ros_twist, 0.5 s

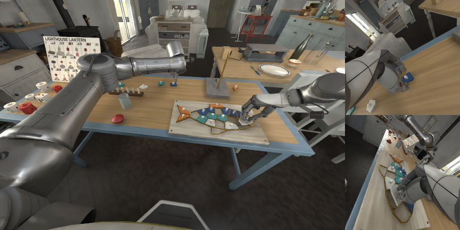R 534 -286 56, 5 18 -98, 38 91 18, 2, tips 17 40 134, 26 59 135, 6 59 135, -11 46 60. L 853 77 60, 5 1 -100, -98 -18 -5, 35, tips 14 -25 134, 26 -76 135, 6 -76 136, -11 -43 71. Base. Head 7 45. Camera 136 9 439, 69 9 -72, 13 -99 0

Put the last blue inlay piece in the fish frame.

right_twist: {linear: {x: -0.002, y: 0.001, z: -0.023}, angular: {x: 0.00, y: 0.00, z: 0.01}}
right_gripper: {position: 0.000}
right_thumb: {thumb_x: 0.000, thumb_y: 0.000, thumb_z: 0.000}
right_index: {index_x: 0.000, index_y: 0.000, index_z: 0.000}
right_middle: {middle_x: 0.000, middle_y: 0.000, middle_z: 0.000}
right_ring: {ring_x: 0.000, ring_y: 0.000, ring_z: 0.000}
left_twist: {linear: {x: 0.044, y: 0.033, z: -0.049}, angular: {x: -0.02, y: 0.00, z: 0.20}}
left_gripper: {position: 0.036}
left_thumb: {thumb_x: 0.000, thumb_y: 0.000, thumb_z: 0.000}
left_index: {index_x: 0.000, index_y: 0.000, index_z: 0.000}
left_middle: {middle_x: 0.000, middle_y: 0.000, middle_z: 0.000}
left_ring: {ring_x: 0.000, ring_y: 0.000, ring_z: 0.000}
cmd_vel: {linear: {x: 0.000, y: 0.000}, angular: {z: 0.000}}
head: {pan: 0.00, tilt: 0.00}
